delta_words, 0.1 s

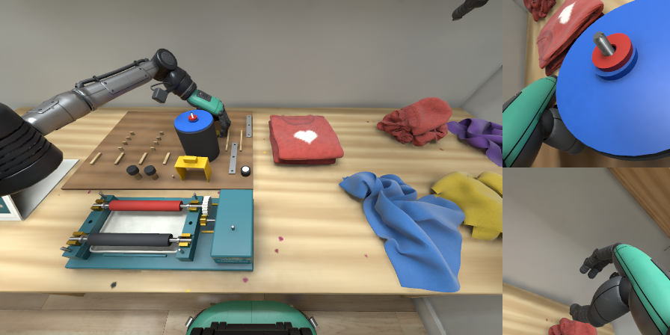R 323 20 370, 9 86 49, 16 -50 85, 48, tips 15 15 125, 24 78 126, 6 79 126, -10 40 66, -21 39 59. L -120 350 453, 0 100 1, -100 0 0, 25, tips 15 -26 125, 24 -65 126, 6 -67 126, -10 -40 66, -21 -39 60. Base. Head 0 34. Camera 373, 0 76 65, 100 0 0

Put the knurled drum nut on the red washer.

R right 0 close 1t500499500i500500500m500500500r500500500l500500499 L left 1 down 1 tipaway 0 close 1t500501500i500506500m500500500r500501500l500500500 B500500500
